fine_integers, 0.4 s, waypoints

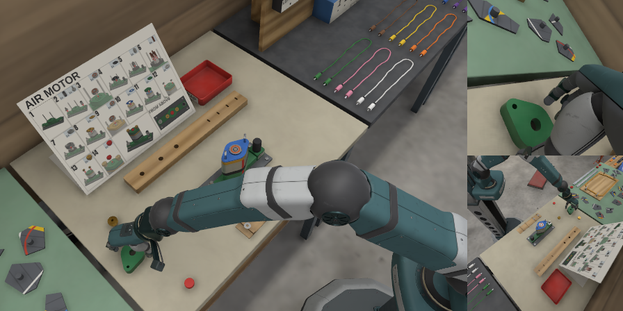R 752 -141 30, 1 -3 -100, 98 -19 2, 47, tips 15 4 124, 15 89 125, 7 44 74. Base. Camera 514 238 964, -2 -58 -82, -100 3 0
75174,-14115,2964,23945,19847,-130,4693,1543,444,12450,1532,8922,12525,662,4352,7388,0,0,0

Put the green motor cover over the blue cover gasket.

75204,-14114,1618,23937,19858,-109,4660,1535,442,12445,1538,8964,12523,647,4356,7347,3,0,2
